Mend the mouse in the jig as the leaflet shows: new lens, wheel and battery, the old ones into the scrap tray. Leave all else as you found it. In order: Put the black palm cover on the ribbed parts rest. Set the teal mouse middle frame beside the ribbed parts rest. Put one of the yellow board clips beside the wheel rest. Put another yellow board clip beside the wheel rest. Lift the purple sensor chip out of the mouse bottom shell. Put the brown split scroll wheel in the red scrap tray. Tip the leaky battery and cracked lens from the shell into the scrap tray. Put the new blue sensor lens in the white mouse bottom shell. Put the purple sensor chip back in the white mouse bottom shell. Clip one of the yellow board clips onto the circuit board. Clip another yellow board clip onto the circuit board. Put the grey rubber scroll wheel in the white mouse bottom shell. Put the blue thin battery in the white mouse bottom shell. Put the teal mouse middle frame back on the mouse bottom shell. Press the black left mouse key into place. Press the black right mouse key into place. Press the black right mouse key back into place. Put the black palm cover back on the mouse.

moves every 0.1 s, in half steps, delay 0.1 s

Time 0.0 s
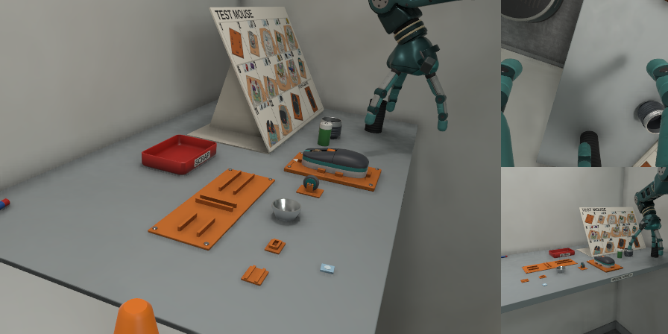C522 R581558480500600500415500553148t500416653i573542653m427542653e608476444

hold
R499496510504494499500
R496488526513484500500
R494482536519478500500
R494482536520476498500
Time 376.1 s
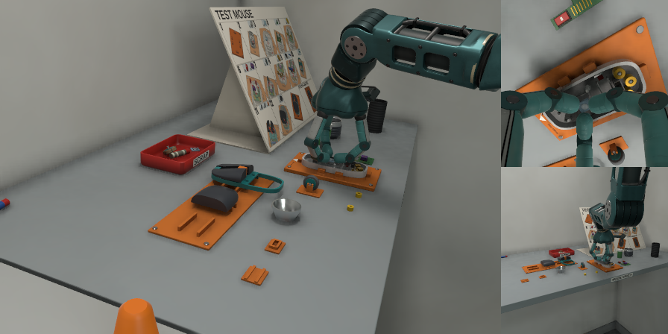C522 R540574445500600500515500401013t500485636i512507637m487507637e592510384

R500506500
R500506500
hold
R502504501
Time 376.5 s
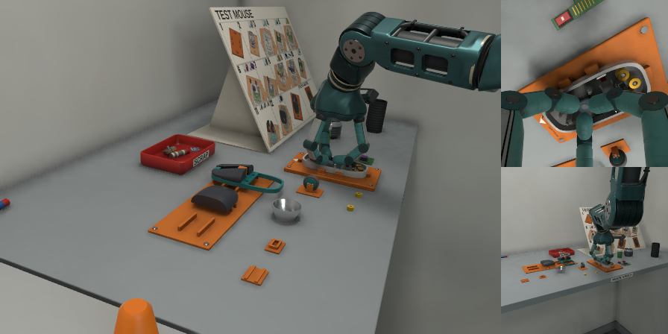C522 R540575445500600500515500401013t500485637i512507637m487507637e592510384

hold
hold
R503502497
hold
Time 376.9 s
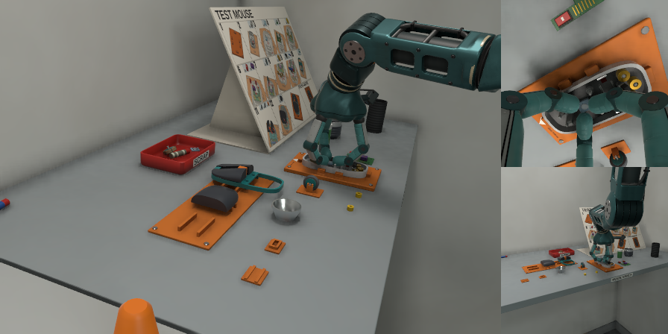C522 R540575445499600500515500401013t500485637i512507637m487507637e592510384

R503502497
hold
hold
R503502497498500493500
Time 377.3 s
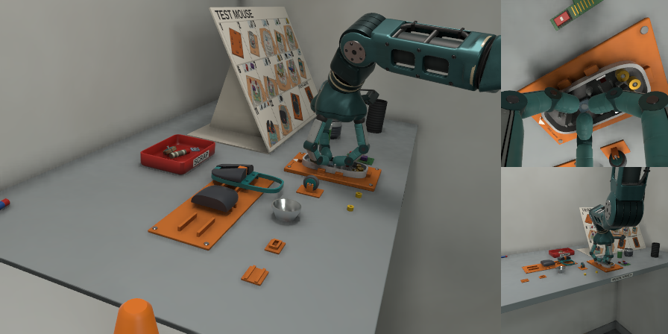C522 R540575445499600500515500401013t500484637i512507637m487507637e592510384

R501500498494500485500t500504498m505497497
R497498501493500483500i498499500
R497498503493500483500t500502499i498499500m501499500
Rt500500502i501501503m499501503
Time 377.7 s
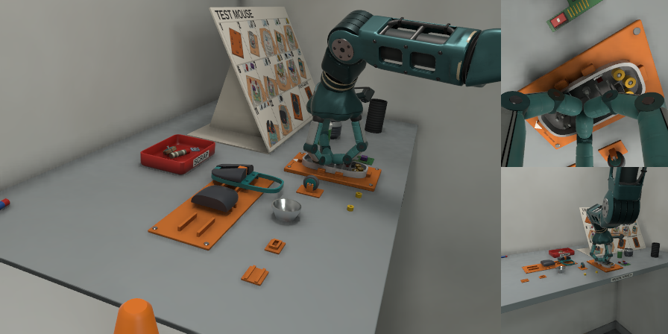C522 R541575445510599496515494401003t500488635i507504634m492505634e588509387

Rt500503502i498499503m502499503
R501500498t500504501i497499502m502499502
Rt500505500i496498500m503498501
Rt500498500i503502499m497502500
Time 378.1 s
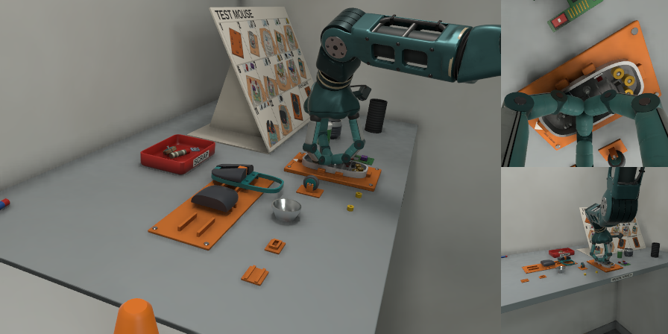C522 R541574445512599495514493401001t500491637i507504637m492504637e586508388

R500500500t500491500i509505499m491505499
R500498500t500489499i510506499m487507499
R500494500m488507500
R500492500m495503500
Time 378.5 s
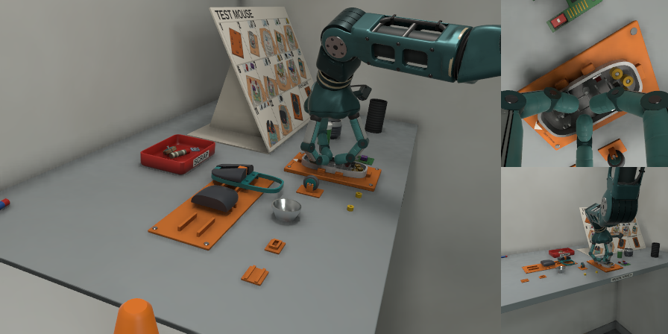C522 R541574445512599495514493401019t500482636i515508636m484509636e586508388

R500490500t500499500m500500501
R500490500m503498500
R500488500
R500486500
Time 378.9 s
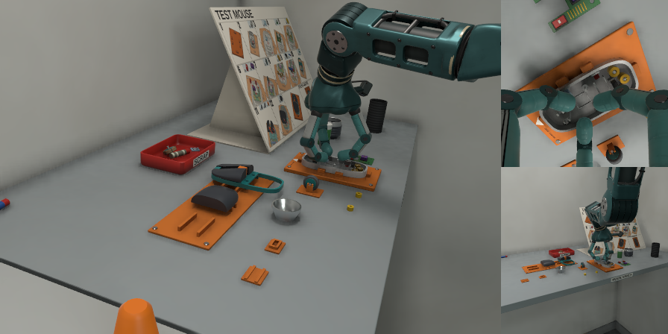C522 R541572445512599495514493401024t500480636i517510637m482510636e586508388

hold
hold
hold
R499498502501500503500t500495500i505503500m495503500
R498496506503500505500
